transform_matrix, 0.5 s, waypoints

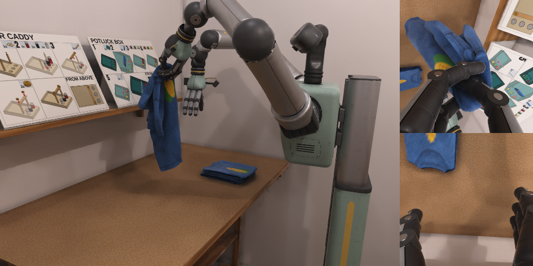R 521 -74 1113, 1 2 -100, -4 100 2, 126, tips 0 -74 145, 23 73 147, 0 73 147, -23 73 147. L 527 221 1281, 55 -27 -79, 82 4 56, 0, tips 0 -7 141, 23 14 138, 0 -17 152, -23 13 140. Base. Camera -13 1365 1363, 33 -92 -22, -94 -34 4
right matrix: -0.999 -0.043 0.007 0.521 -0.043 0.999 0.018 -0.074 -0.008 0.017 -1.000 1.113; gripper: 0.126; thumb: 0.000 -0.074 0.145; index: 0.023 0.073 0.147; middle: 0.000 0.073 0.147; ring: -0.023 0.073 0.147
left matrix: 0.116 0.824 0.555 0.527 0.963 0.044 -0.267 0.221 -0.245 0.565 -0.788 1.281; gripper: 0.000; thumb: 0.000 -0.007 0.141; index: 0.023 0.014 0.138; middle: 0.000 -0.017 0.152; ring: -0.023 0.013 0.140
base: 0.000 0.000 0.000

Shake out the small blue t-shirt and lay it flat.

right matrix: -0.965 -0.259 0.041 0.512 -0.250 0.958 0.143 -0.071 -0.076 0.127 -0.989 1.135; gripper: 0.122; thumb: 0.000 -0.073 0.145; index: 0.023 0.070 0.146; middle: 0.000 0.070 0.146; ring: -0.023 0.070 0.146
left matrix: 0.350 0.772 0.530 0.521 0.927 -0.204 -0.315 0.217 -0.136 0.601 -0.787 1.275; thumb: 0.000 -0.024 0.127; index: 0.023 0.015 0.138; middle: 0.000 0.018 0.136; ring: -0.023 0.015 0.138
